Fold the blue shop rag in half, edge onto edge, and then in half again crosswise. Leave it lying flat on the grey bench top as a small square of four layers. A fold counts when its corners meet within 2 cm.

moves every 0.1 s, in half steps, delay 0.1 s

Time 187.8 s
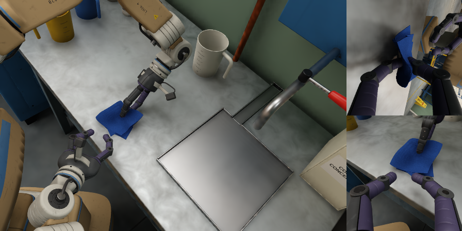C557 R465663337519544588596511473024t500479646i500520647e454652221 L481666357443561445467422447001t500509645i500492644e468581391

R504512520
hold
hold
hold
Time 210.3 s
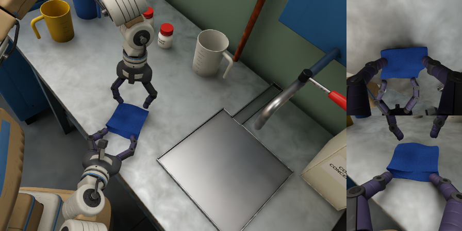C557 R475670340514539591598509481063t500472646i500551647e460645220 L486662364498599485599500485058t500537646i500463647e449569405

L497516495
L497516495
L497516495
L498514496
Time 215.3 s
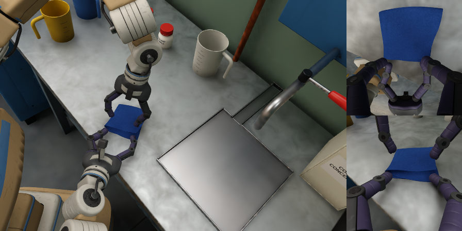C557 R475670340514539591598509481063t500472646i500551647e460645220 L481663350479596480595515473058t500538647i500463647e458568396

L497518497
L498514496
L500510494
L498506496
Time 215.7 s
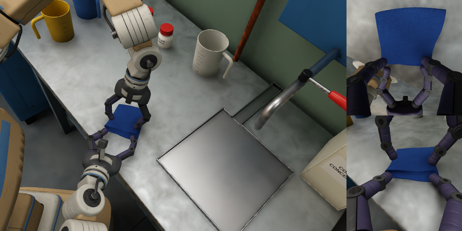C557 R475670340514539591598509481063t500472646i500551647e460645220 L481667350479596480595515473058t500538647i500463647e459570396

L497502497
L498500499
L498500499
hold
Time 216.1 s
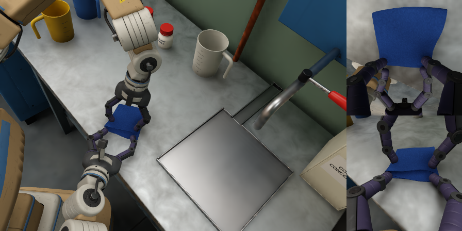C557 R475670340514539591598509481063t500472646i500551647e460645220 L481668349479596480595515473058t500538647i500463647e460571396

hold
Lt500500499
L498498496
L498498493
L497496492t500501500
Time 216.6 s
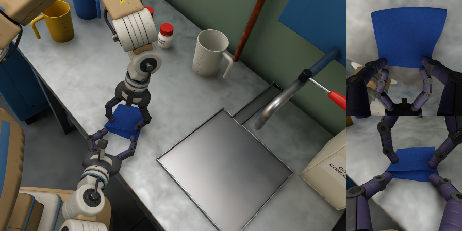C557 R475670340514539591598509481063t500472646i500551647e460645220 L481668349479596480595515473058t500537646i500463647e460571396

L497496492
L497498492
L497498492
hold
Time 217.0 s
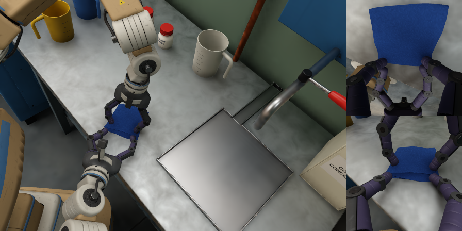C557 R475670340514539591598509481063t500472646i500551647e460645220 L481668348479596480595515473058t500538646i500463647e461571395

L497498495
L497498495t500500501
hold
L497496497
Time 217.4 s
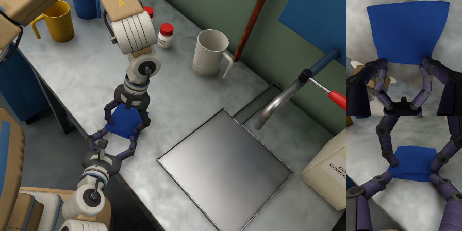C557 R475670340514539591598509481063t500472646i500551647e460645220 L481668347480596480595515473058t500538646i500463647e461570394

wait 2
L497494497
L494488498
L496482499
L497474500
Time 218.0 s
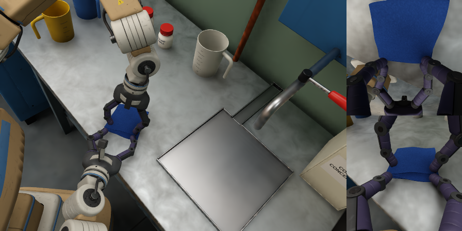C557 R475670340514539591598509481063t500472646i500551647e460645220 L481667347479596480595515473058t500538647i500463647e461570395

L501470508
L504468517
L506472526
L506478529
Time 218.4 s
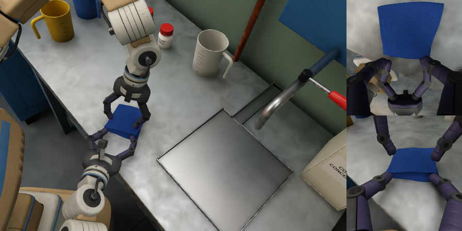C557 R475670340514539591598509481063t500472646i500551647e460645220 L481661349480596480595515473058t500538647i500463647e458567396

L504486520
hold
hold
hold
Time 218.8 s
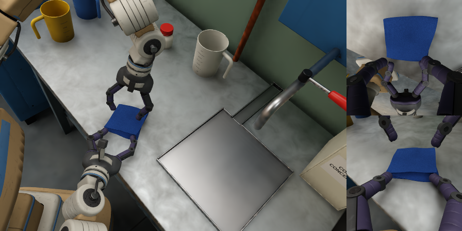C557 R475670340514539591598509481063t500472646i500551647e460645220 L482659353479596480595515473058t500538647i500463647e455566397

R498494499
R497490497
R497484497
R497480495
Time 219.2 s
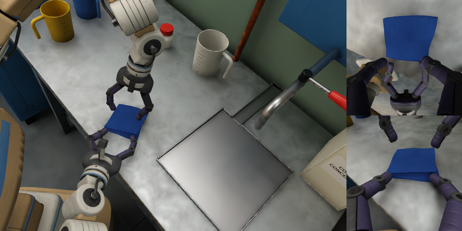C557 R474670340514539591598509481063t500472646i500551647e460645220 L482659353479596480595515473058t500538647i500463647e455566397

R495480488
R493482478
R491486471
R489490472
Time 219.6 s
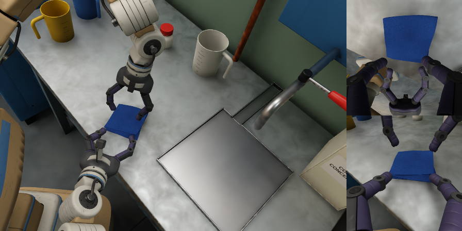C557 R474666338514539591598509481063t500472646i500551647e461644217 L482659353479596480595515473058t500538647i500463647e455566397

R492496482
hold
hold
R498496499
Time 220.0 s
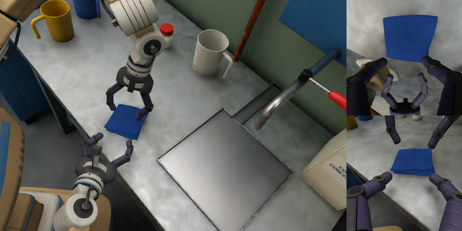C557 R473665334514539591598509481063t500472646i500551647e461644214 L482659353479596480595515473058t500538647i500463647e455566397

R497496500 L497498497
R495500509 L498506496e510512501
R491504519 L497516495
R492508525 L497522495
R492510525 L495524493
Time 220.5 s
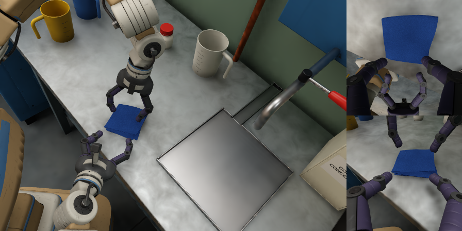C557 R472666336514539591598509481063t500472646i500551647e460645216 L482661353479596480595515473058t500538647i500463647e457568398

R493510518e500500518 L497520495
R495510512 L497518497
R499508504 L497514497
R497506500 L497508497
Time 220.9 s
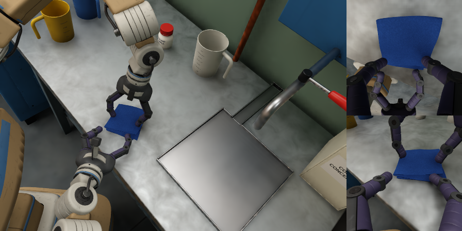C557 R471669341514539591598509481063t500472646i500551647e459645220 L482666352479596480595515473058t500538647i500463647e459570397

L497504497
hold
L498498496
L497498495
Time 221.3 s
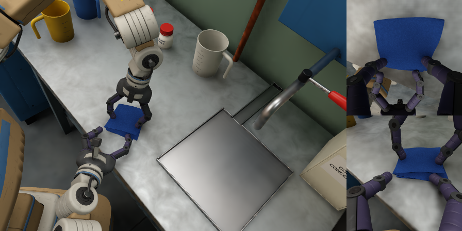C557 R471670341514539591598509481063t500472646i500551647e459646220 L482668352479596480595515473058t500538647i500463647e459571397

L495498493t500500499
L497498492
L497498492
L497498492
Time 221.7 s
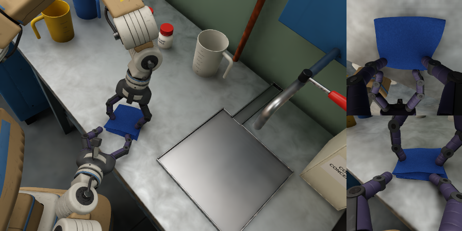C557 R471670341514539591598509481063t500472646i500551647e459646220 L482668351479596480595515473058t500537646i500463647e460571397

L497498492
L495496490
L495496490
L495498493
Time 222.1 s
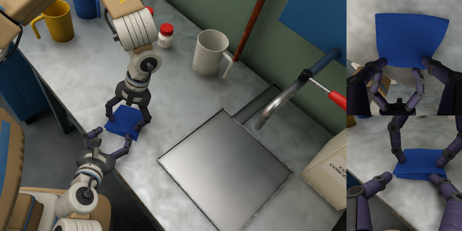C557 R471670341514539591598509481063t500472646i500551647e459646220 L481668349479596480595515473058t500537646i500463647e460571396

L497498495t500500501
L497498495
hold
hold
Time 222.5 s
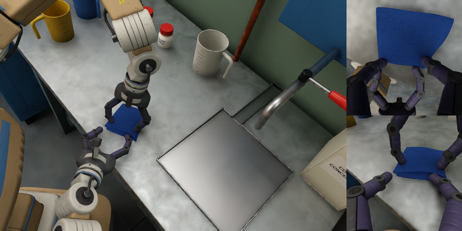C557 R471670341514539591598509481063t500472646i500551647e459646220 L481668348480596480595515473058t500537646i500463647e461571395

hold
L498494499
R498496499 L498488499
R497492497 L498482499
R497490497 L499476502
